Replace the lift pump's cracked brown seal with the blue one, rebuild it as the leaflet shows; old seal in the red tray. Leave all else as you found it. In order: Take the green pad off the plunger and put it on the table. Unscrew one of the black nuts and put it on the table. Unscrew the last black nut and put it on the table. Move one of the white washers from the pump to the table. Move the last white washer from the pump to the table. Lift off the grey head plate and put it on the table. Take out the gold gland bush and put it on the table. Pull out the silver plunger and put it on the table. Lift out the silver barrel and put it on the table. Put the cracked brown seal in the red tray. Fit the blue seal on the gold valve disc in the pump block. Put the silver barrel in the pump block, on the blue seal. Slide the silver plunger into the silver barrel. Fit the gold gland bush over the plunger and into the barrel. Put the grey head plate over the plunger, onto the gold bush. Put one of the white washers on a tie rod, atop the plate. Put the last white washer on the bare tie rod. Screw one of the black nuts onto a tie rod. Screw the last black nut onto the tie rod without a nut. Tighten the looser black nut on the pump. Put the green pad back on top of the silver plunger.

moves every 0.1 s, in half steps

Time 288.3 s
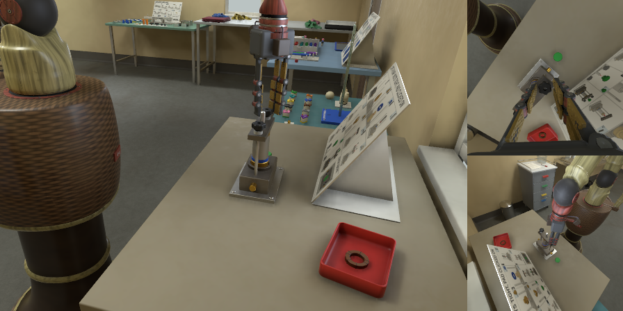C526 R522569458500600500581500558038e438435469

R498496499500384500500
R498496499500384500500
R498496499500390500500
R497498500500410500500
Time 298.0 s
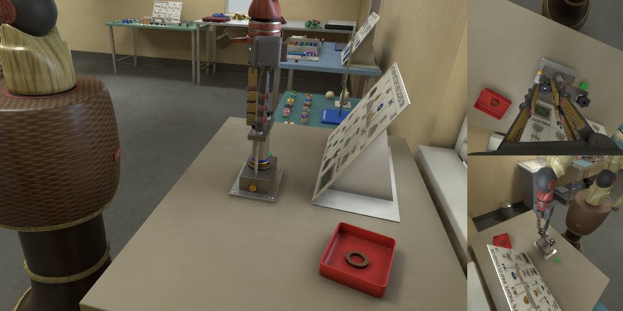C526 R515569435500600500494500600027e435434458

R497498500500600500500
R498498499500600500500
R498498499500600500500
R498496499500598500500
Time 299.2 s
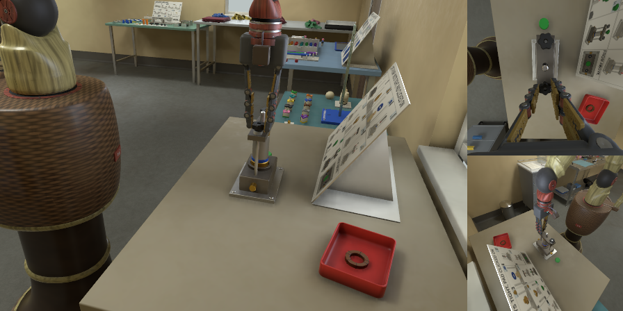C526 R515569434500600500597500477027e435434458

R496496495500540500500
R495496496500536500500
R495496496500526500500
R497496498
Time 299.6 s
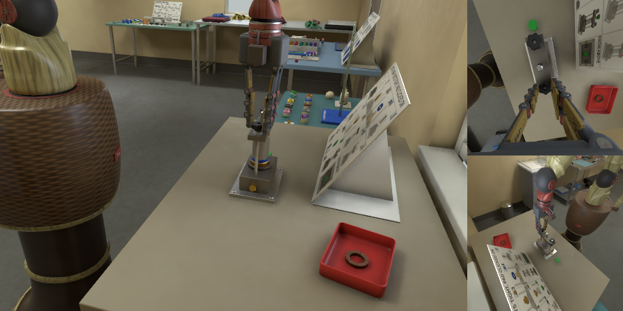C526 R515569434500600500591500459028e435434458

hold
hold
R497496498500504500515
R497496498500504500514
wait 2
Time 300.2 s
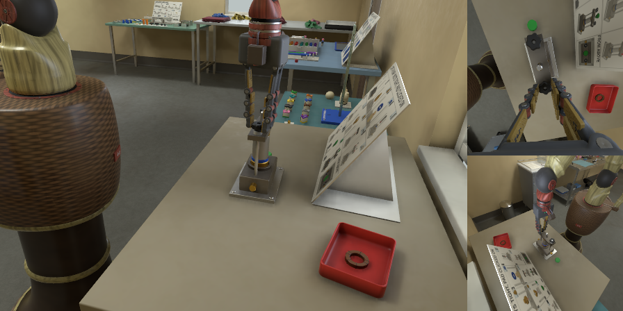C526 R515569434500600500591500458030e435434458

hold
hold
hold
hold
R499492502
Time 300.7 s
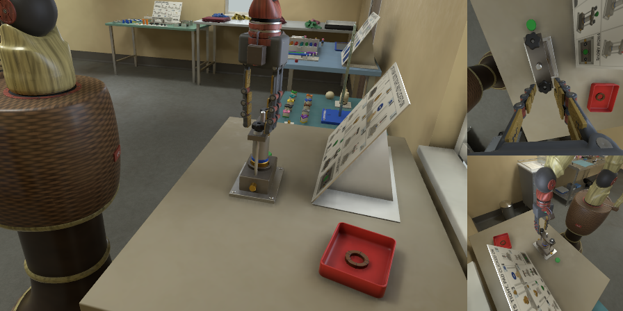C526 R515569433500600500590500457042e435434458

R496478502
R498468506
R502470517
R508478532500498500500
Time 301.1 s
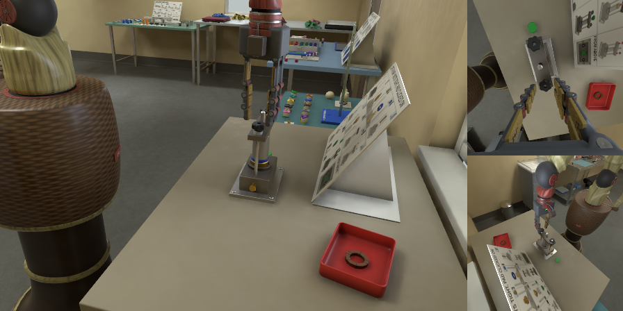C526 R515564435500600500590500457042e433432459

R517478553500496500500
R524476574500496500510
R526480591500494500500
R524490600500492500500
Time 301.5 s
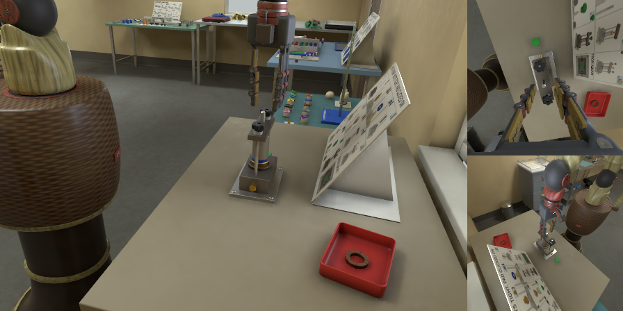C526 R520560449500600500591500460042e434431465

R521508600502492501500
R519530593503490500500
R513556584503490500500
R508574572501492498500
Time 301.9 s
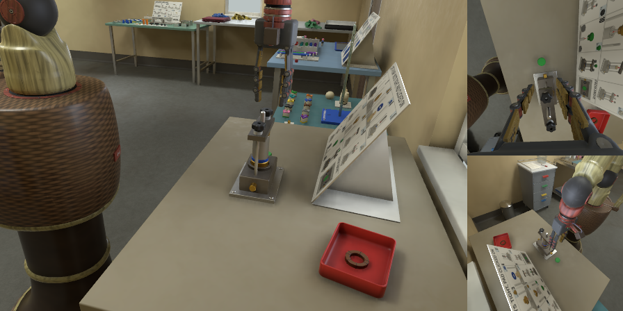C526 R524567469500600500594500466052e439435473

R503588555501492498500
R499592537501492498500
R497592523501492498500
R499584514501494498500
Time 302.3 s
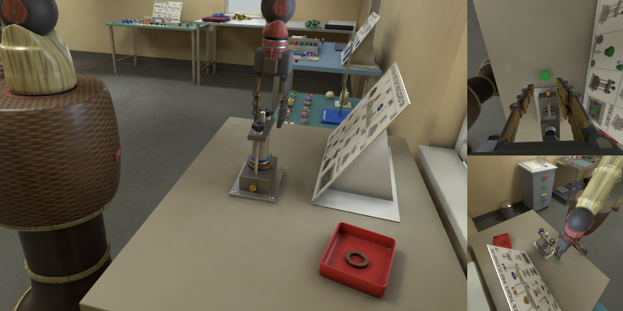C526 R525586478499600500596500471052e448444478

R497574508501494498500
R497560500
R497544498501498498500
R497528498
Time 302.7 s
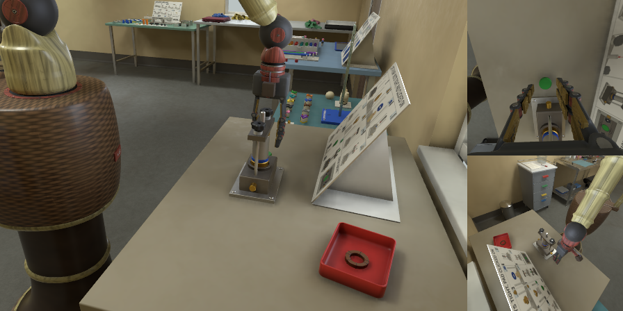C526 R525600480499600500597501474052e455452478

hold
R497500498
hold
hold
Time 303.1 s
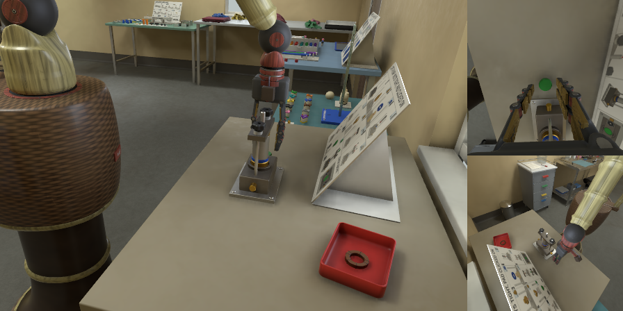C526 R525601480500600500597500474052e455452478

hold
hold
R500498497
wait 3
R497514498500498500500
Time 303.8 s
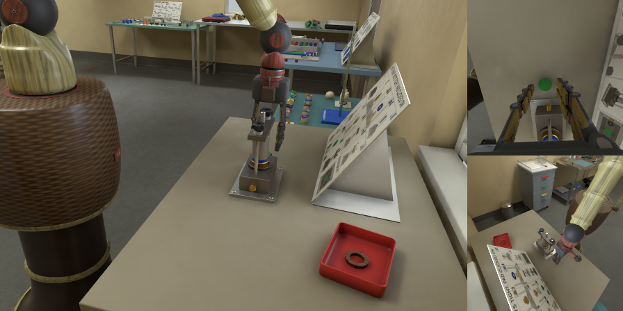C526 R525602479500600500597500474052e455453478

R495532496
R495536496
R497524498
R496516499
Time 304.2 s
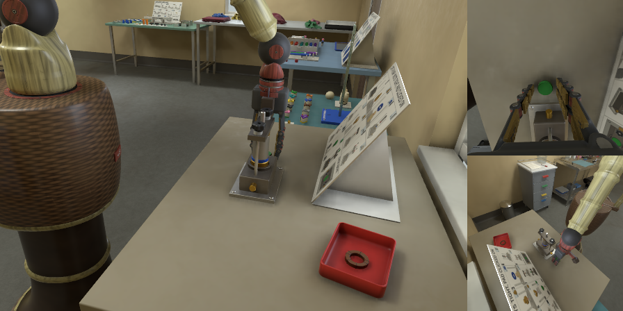C526 R525609479499600500597501475052e458457478

R497510498
hold
hold
R498498499500500500468
hold
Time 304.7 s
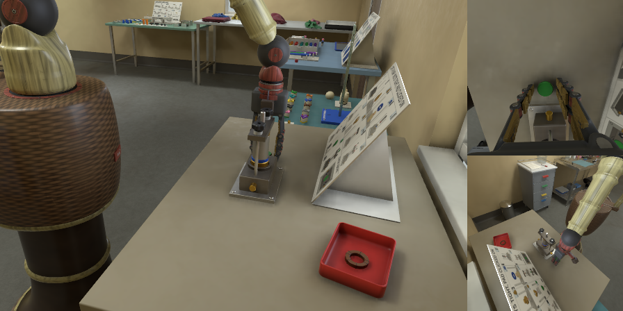C526 R525610479500600500597500475052e459458478

hold
hold
hold
hold
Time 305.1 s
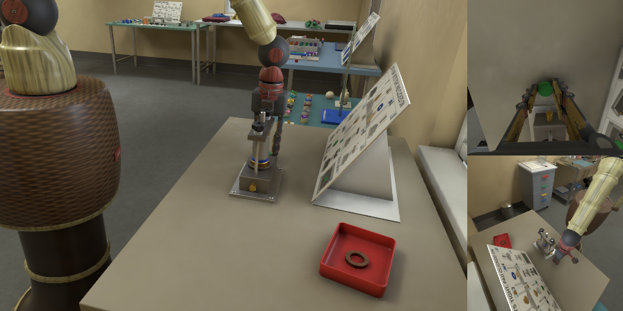C526 R525610479500600500597500475035e459458478

hold
hold
hold
hold
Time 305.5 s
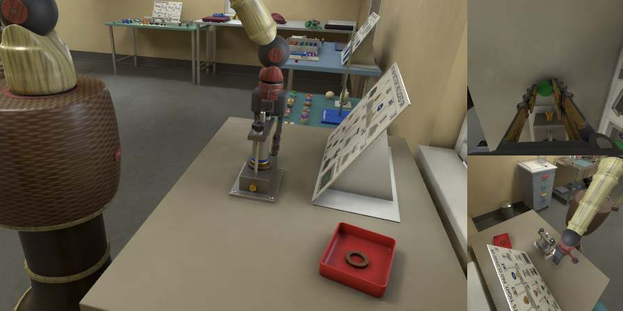C526 R525610479500600500597500475033e459458478

R498492499
R497476498
R495452496
R496420495
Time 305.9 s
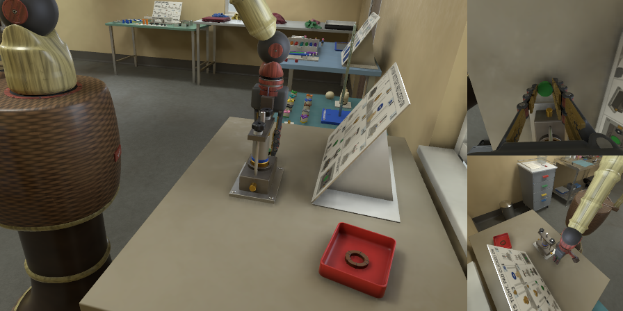C526 R525606479500600500597500475033e457455478

R498396493
R497384490
R497384485
R494386478
